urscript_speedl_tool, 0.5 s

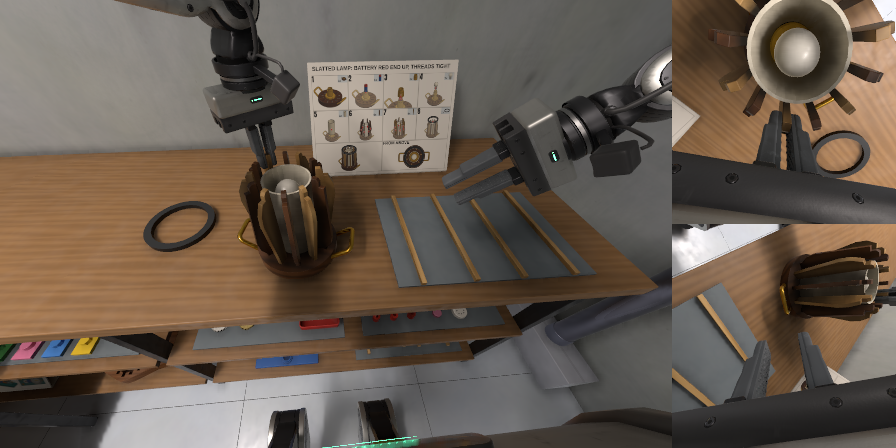R 186 221 273, -70 71 9, -70 -71 9, 31. L -125 225 361, 1 100 1, -79 1 -61, 7. Base. Head -5 48. Camera 427, 0 74 67, 100 0 0

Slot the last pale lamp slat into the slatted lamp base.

speedl(in_tool([0.000, 0.000, 0.000, 0.00, 0.00, 0.00]), a=5) # right
rq_move(184) # right
speedl(in_tool([0.000, 0.001, 0.007, 0.00, 0.00, 0.00]), a=5) # left
rq_move(255) # left
set_base([0.000, 0.000, 0.000])
set_head([0.00, 0.00])
